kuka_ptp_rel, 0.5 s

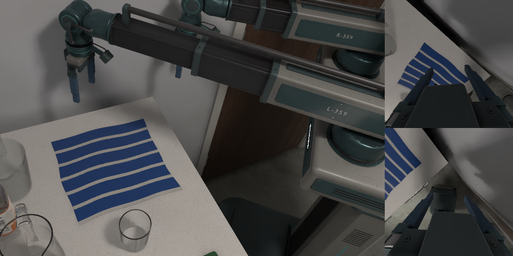R joints -12 64 61 0 -90 12, 565 -62 1079, 0 0 -100, 0 -100 0, 80. L joints 0 153 189 0 -90 0, 794 170 1078, 0 0 -100, 0 -100 0, 80. Torso joints 828. Camera 361 856 1836, 9 -66 -74, -94 -30 15

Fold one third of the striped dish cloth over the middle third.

R: PTP_REL {A1 -1.16, A2 1.5, A3 1.5, A4 1.48, A5 3.16, A6 -4.92}
R: GRIP(40.0)
L: PTP_REL {A1 0.38, A2 -1.9, A3 -2.1, A4 -2.01, A5 2.48, A6 5.74}
L: GRIP(38.8)
